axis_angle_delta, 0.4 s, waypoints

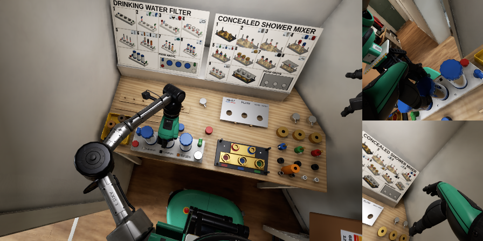R 585 -208 466, 21 0 -98, 98 0 21, 96, tips 15 -12 123, 21 106 124, 4 106 125, -13 107 122, -28 104 102. L 398 317 176, 0 0 -100, 100 0 0, 50, tips 14 -13 124, 24 -78 126, 7 -78 126, -10 -43 56, -22 -42 51. Base. Camera 204 191 1023, 30 9 -95, 25 -97 -1

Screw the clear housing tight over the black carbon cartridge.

right position: 0.0 0.0 0.0
left position: 0.1 -0.1 -0.1; rotation: 0.00 0.00 1.00 28.6; gripper: 6.0; thumb: 0.0 0.6 0.0; index: 0.0 -0.6 0.0; middle: 0.0 -0.6 0.0; ring: 0.0 0.0 0.0; little: 0.0 0.0 0.0
base: 0.0 0.0 0.0
